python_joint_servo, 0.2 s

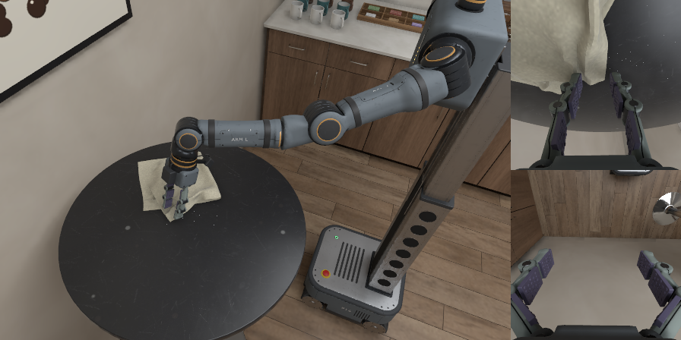R joints 4 143 113 142 -76 14, 403 -337 1417, 0 0 -100, 0 100 0, 106. L joints 57 32 30 4 -77 40, 615 598 1113, 13 30 -95, -91 40 1, 38. Torso joints 942. Camera 223 1088 1908, 22 -65 -73, -93 -38 5
right.servo_j([0.063, 2.499, 1.964, 2.475, -1.319, 0.239])
right.gripper.move(0.106)
left.servo_j([0.998, 0.555, 0.525, 0.072, -1.338, 0.704])
left.gripper.move(0.038)
torso.move(0.942)

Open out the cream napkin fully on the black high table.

right.servo_j([0.066, 2.497, 1.966, 2.474, -1.320, 0.241])
left.servo_j([1.019, 0.546, 0.459, 0.054, -1.278, 0.702])
